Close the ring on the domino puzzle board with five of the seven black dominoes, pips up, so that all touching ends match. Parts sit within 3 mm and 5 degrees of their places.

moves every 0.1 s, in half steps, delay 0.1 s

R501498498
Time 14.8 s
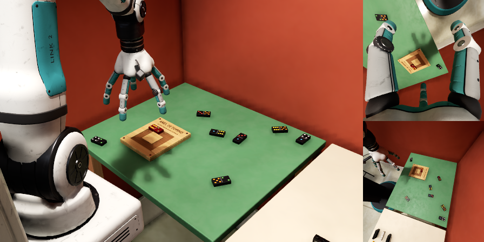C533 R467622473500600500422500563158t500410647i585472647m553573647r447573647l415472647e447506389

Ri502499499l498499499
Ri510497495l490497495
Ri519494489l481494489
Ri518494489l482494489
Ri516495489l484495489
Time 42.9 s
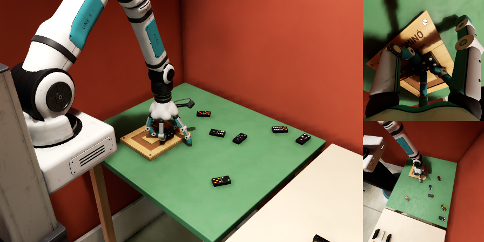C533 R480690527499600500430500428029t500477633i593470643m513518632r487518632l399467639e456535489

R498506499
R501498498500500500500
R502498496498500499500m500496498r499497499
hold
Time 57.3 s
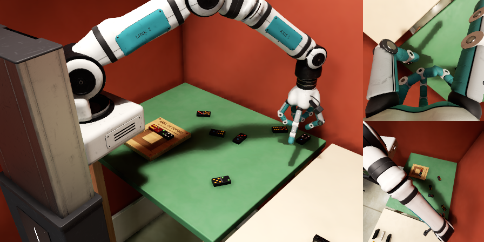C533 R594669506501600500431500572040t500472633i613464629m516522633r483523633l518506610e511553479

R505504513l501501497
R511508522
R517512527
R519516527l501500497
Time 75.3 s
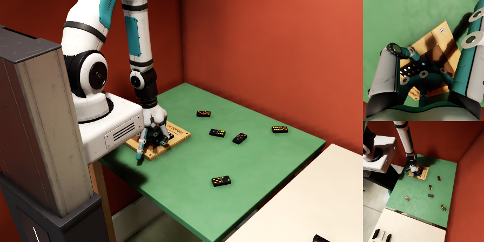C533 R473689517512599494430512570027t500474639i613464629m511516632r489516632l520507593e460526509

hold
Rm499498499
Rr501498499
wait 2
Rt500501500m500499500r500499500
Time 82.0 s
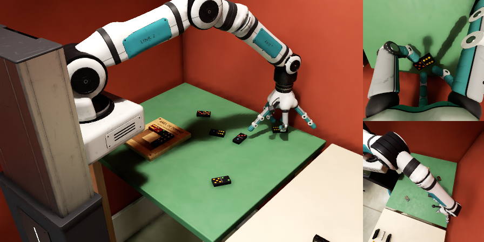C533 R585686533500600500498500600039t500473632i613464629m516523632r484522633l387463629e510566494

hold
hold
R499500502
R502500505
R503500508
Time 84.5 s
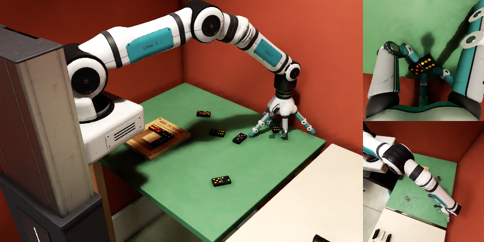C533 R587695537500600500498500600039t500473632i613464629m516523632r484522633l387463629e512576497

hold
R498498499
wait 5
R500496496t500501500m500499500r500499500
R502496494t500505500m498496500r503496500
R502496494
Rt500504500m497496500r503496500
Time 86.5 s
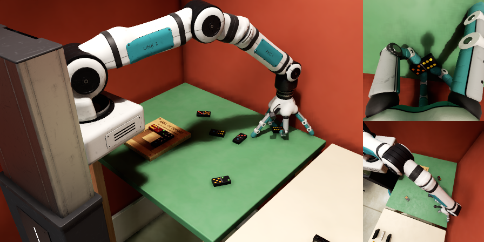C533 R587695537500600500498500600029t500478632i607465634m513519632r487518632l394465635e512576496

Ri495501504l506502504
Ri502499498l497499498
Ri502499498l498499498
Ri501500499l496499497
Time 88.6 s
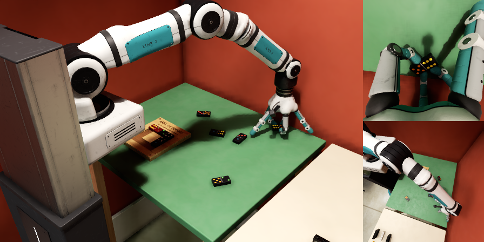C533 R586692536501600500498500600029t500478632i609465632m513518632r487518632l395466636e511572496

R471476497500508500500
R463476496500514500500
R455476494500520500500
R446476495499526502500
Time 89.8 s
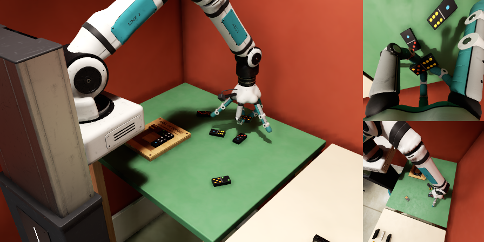C533 R550680534501600500554500584029t500478632i610465632m513518632r487518632l395466636e494540496

R406492498499538502500
R404494497501536503500
R405496495502536501500
R407498494500538500500
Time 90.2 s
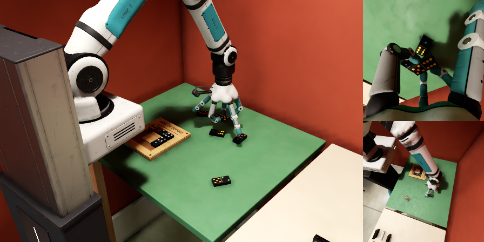C533 R530679534501600500575500566029t500478632i610465632m513518632r488518632l395466636e485532497

R407498494499538502500
R407500494499538502500
R406500492502538501500
R407500494502538501500
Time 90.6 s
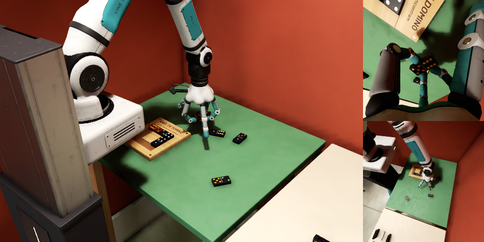C533 R509679533501600499591500541029t500478632i610465632m513518632r488518632l395466636e476526498

R410502498499538502500
R415504497499538502500
R420506495502538501500
R424506495502538501500
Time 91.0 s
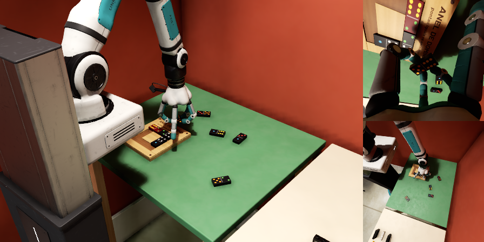C533 R490679533501600499599500514029t500478632i610465632m513518632r488518632l395466636e467523501

R427506494499538502500
R433508494499538502500
R440510495502538501500
R446510495502538501500
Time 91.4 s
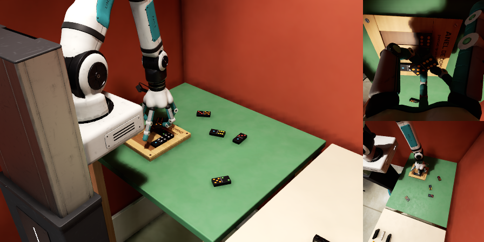C533 R474681532500600499599499485029t500478632i610465632m513518632r488518632l395466636e459522504

R454510496501538503500
R463512496499538502500
R471510497500538500500
R479508498502536501500
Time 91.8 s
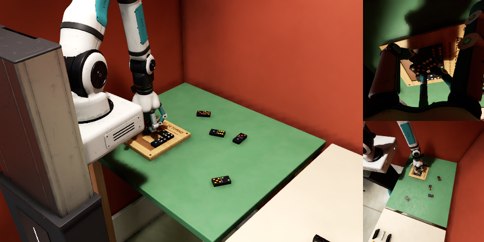C533 R463684532500600499590500457029t500478632i610465632m513518632r488518632l395466636e454523507

R486506497502532501500
R493506497500528500500
R496504498500522500500
R501502498500516500500
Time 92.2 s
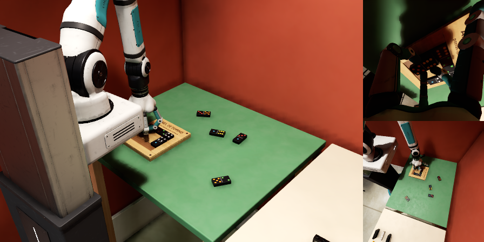C533 R460686532500600499577500436029t500478632i610465632m513518632r488518632l395466636e453524510

R501500498500510500500
hold
hold
hold
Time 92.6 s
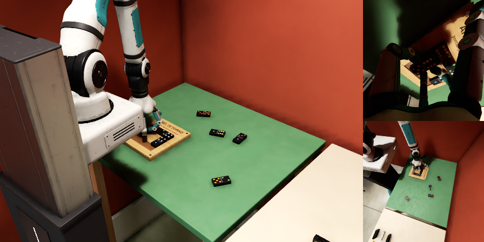C533 R460687532500600499571500429029t500478632i610465632m513518632r488518632l395466636e453525510

hold
hold
R503498497
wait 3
R501500498
R503502499
R504504500
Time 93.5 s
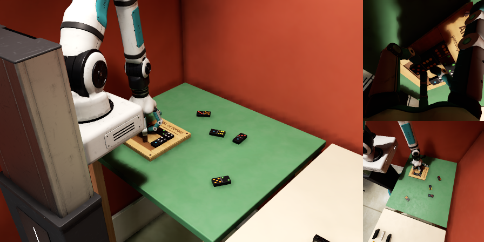C533 R460687532500600499571500430029t500478632i610465632m513518632r488518632l395466636e453525510

R504506500
R503508499
R499508497
R499506497
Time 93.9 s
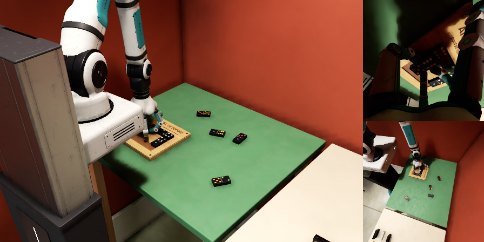C533 R461688532500600499571500429029t500478632i610465632m513518632r488518632l395466636e454526511

hold
hold
R501500498
R501500498500502500500
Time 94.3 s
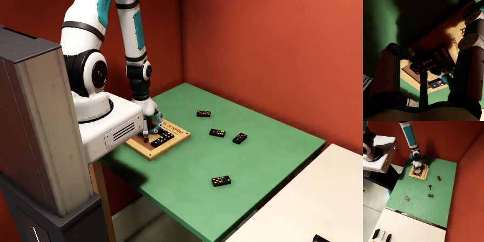C533 R461689532500600499571500430028t500478632i610465632m513518632r488518632l395466636e454527512

hold
hold
R500498496
R498498495
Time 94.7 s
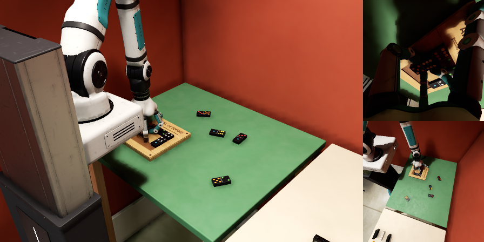C533 R461689532500600499570500429028t500478632i610465632m513518632r488518632l395466636e454527512

hold
R501500498
R501500498
R500500496
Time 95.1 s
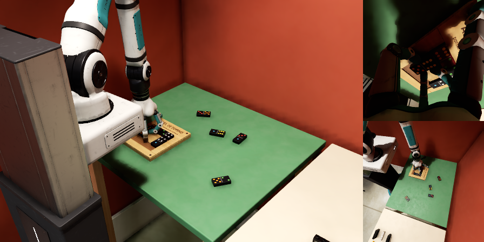C533 R461689532500600499570500429028t500478632i610465632m513518632r488518632l395466636e454527512

R500500496
hold
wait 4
R498500499
hold
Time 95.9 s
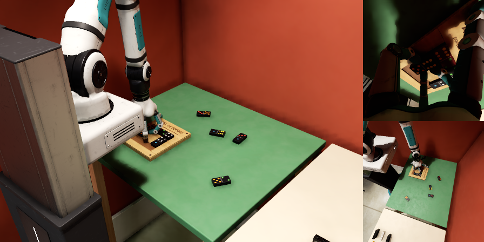C533 R460690531500600499570500429028t500478632i610465632m513518632r488518632l395466636e454527513

R501500498
R501500498
R501500498
R501500498
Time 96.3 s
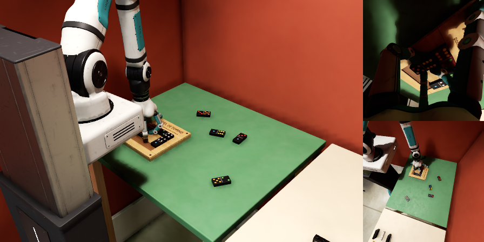C533 R460690532500600499570500429028t500478632i610465632m513518632r488518632l395466636e454528513

R501500498
R501500498
R501500498
hold
Ri501500499l499500499
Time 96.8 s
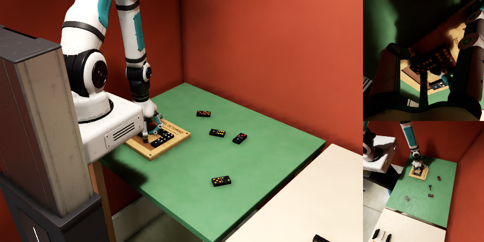C533 R460691532500600499570500429028t500478632i610465632m513518632r488518632l395466636e454528513

hold
Rt500502499m500498499r501498499
Rt500501500i501500499m500499500r500499500l498499498
Rt500499500i501500500m501500500r500501500l498499498
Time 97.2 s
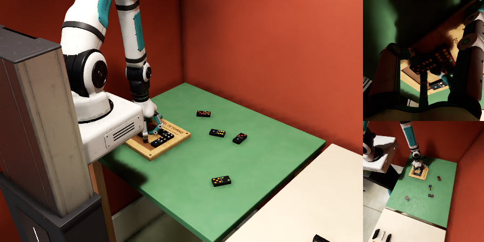C533 R460691532500600499570500429028t500478632i609465633m512518632r488518632l397467638e454528513

Rm501501500r499501500
Rt500499500
Rt500499500m501502500r499501500
Rt500498500i499500501m502502500r499502500
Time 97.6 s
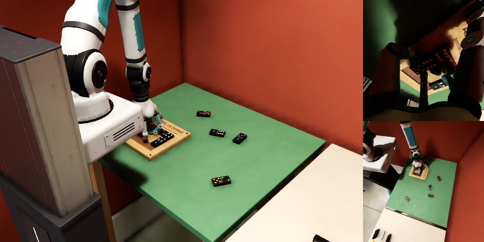C533 R460691532500600499570500429030t500476632i610465632m513519632r487519633l400467640e454528513

Rm503503501
Rt500498500m503503501r499501500
hold
Rm503502501
hold
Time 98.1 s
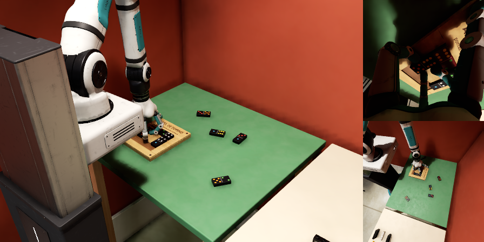C533 R460691532500600499570500429034t500474632i610465632m513521632r486520633l400467640e454528513

Rt500501500m503502501
R501498498i498500501
hold
R501496498i501500500m503501501
R501494498i503499497
R501490498i502500499m502500501
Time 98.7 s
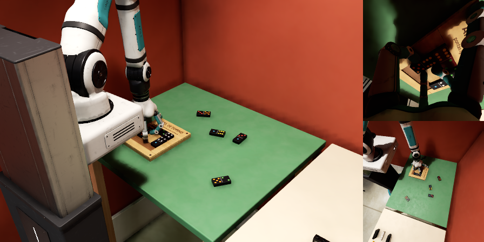C533 R460690532500600499570500429035t500475632i608465633m515522632r486520633l400467640e454527513

R499486497m499499500r499501500l494498496
R500484496i502499499l490497492
R500482496t500499500
R501480498i502499498r499500500
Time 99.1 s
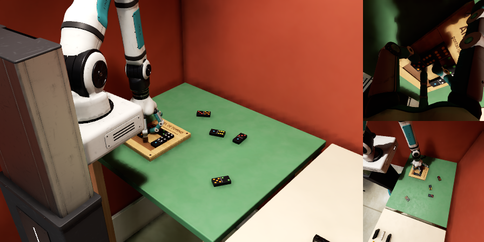C533 R460688532500600499570500429036t500475632i611464631m516521633r486521633l396466637e454525511

R500480500l495498495
R501486498
hold
hold
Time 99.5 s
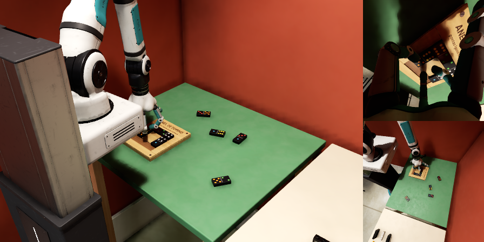C533 R460684532500600499570500429036t500474632i612463630m516521633r485521633l389464631e453523508

hold
R501498498502496501500t500499500m501501500r499501500
R499498497502492501500
R499496497500484500500t500499500
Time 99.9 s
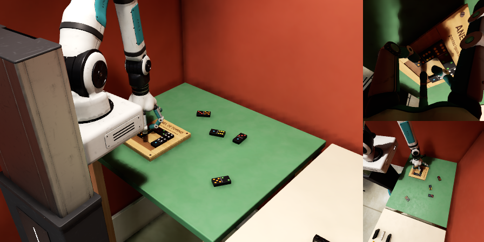C533 R460684532500600500572500430037t500473632i613463629m516521633r484521633l388463629e453523508

R501494498500478500500
R503492497500472500500
R508492497500468500500
R512492496500466500500
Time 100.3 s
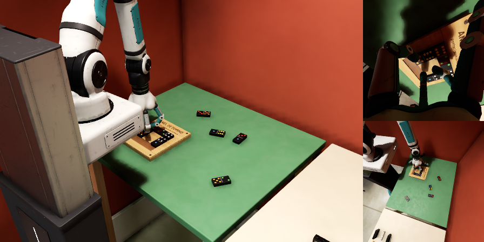C533 R461683532500600499583500445039t500473632i613463629m516522633r484522633l388463629e452522507

R516490498500464500500
R520490498500462500500
R527492498500462500500
R533492498500464500500
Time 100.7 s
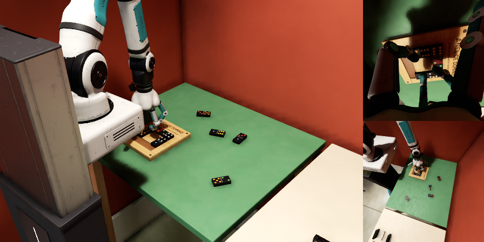C533 R465681531500600499595500470039t500473632i613463629m516522633r484522633l388463629e454521505

R536492497500464500500
R538492496500464500500
R541494495500462500500
R545496495501462498500
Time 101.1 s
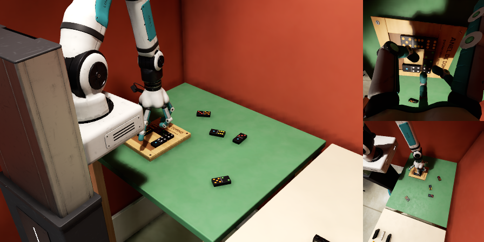C533 R473680531500600499600500497039t500473632i613463629m516522633r484522633l388463629e458521503

R550496495501464498500
R554496494500464500500
R559496494500462500500
R561494495500462500500
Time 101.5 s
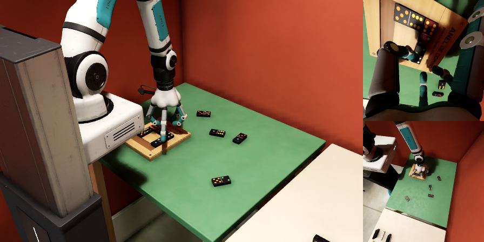C533 R484679531500600499597500526039t500473632i613463629m516522633r484522633l388463629e464521501

R561494493500464500500
R564494492501464498500
R564496492501462498500
R561498493500462500500
